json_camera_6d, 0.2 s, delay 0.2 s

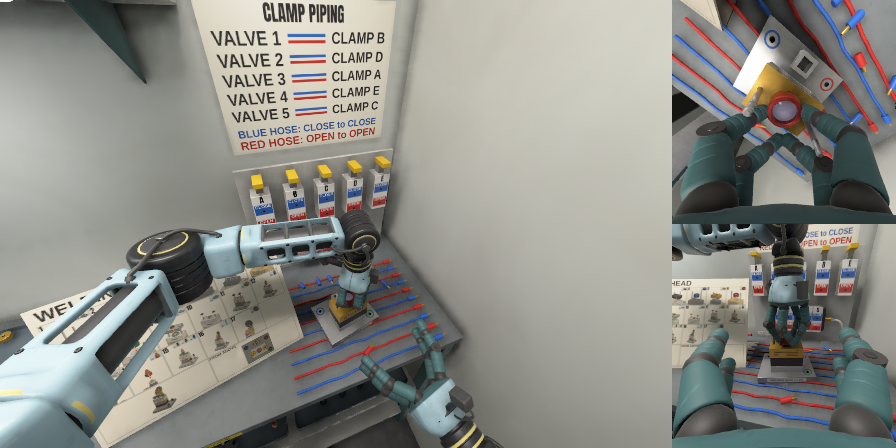R 112 235 448, -51 -59 63, 86 -32 40, 112, tips 19 -66 131, 19 66 131, -19 66 131, -19 -66 131. L 49 186 583, 2 76 64, 40 -60 70, 29, tips 19 23 131, 19 -22 130, -19 -6 131, -19 4 131. Base. Camera 1474, 0 -78 -62
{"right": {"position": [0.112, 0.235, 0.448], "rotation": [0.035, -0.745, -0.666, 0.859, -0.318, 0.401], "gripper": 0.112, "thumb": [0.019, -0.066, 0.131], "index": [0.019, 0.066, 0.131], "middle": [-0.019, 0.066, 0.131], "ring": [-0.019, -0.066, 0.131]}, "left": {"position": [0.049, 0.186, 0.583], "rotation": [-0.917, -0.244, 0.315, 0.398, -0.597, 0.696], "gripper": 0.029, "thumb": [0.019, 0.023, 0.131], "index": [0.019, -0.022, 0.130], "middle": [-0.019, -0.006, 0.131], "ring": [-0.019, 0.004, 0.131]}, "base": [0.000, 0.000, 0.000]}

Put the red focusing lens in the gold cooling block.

{"right": {"position": [0.112, 0.235, 0.448], "rotation": [0.034, -0.744, -0.667, 0.859, -0.319, 0.400], "gripper": 0.112, "thumb": [0.019, -0.066, 0.131], "index": [0.019, 0.066, 0.131], "middle": [-0.019, 0.066, 0.131], "ring": [-0.019, -0.066, 0.131]}, "left": {"position": [0.049, 0.188, 0.585], "rotation": [-0.917, -0.244, 0.315, 0.398, -0.597, 0.696], "gripper": 0.014, "thumb": [0.019, 0.009, 0.127], "index": [0.019, 0.001, 0.121], "middle": [-0.019, 0.017, 0.118], "ring": [-0.019, -0.019, 0.117]}, "base": [0.000, 0.000, 0.000]}
